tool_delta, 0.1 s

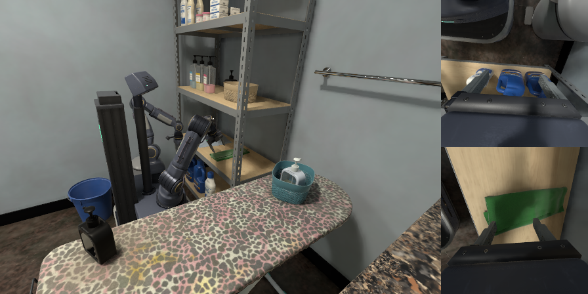R 13 591 1328, 37 90 23, 77 -43 47, 80. L -290 710 1453, 0 100 0, -53 0 85, 110. Camera 1197, 2 41 91, 100 -4 0

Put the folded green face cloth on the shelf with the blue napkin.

R500470483501500500500 L500500500500500500500
